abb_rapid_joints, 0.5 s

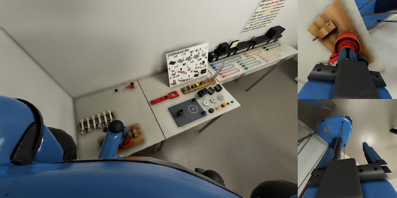R joints 0 -55 144 0 -89 0, 122 -216 144, 0 0 -100, 0 -100 0, 94. L joints 0 -28 124 0 -96 -100, 258 215 86, -1 0 -100, -99 17 1, 12. Torso joints 806. Base. Head 12 58. Camera 97 14 898, 52 11 -85, 21 -98 0
T_ROB_R: MoveAbsJ [-0.4,-54.7,143.7,0.0,-89.0,0.4], vmax, fine, tool0;
T_ROB_R: g_MoveTo 94.0;
T_ROB_L: MoveAbsJ [0.2,-28.4,124.2,0.1,-96.2,-100.1], vmax, fine, tool0;
T_ROB_L: g_MoveTo 11.6;
Set_torso [806.2];
Set_base [0.0,0.0,0.0];
Set_head [12.0,57.9];

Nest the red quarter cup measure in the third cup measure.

T_ROB_R: MoveAbsJ [-0.5,-54.6,143.6,0.0,-89.1,0.5], vmax, fine, tool0;
T_ROB_L: MoveAbsJ [0.1,-28.1,122.4,0.1,-94.8,-100.0], vmax, fine, tool0;
T_ROB_L: g_MoveTo 5.6;
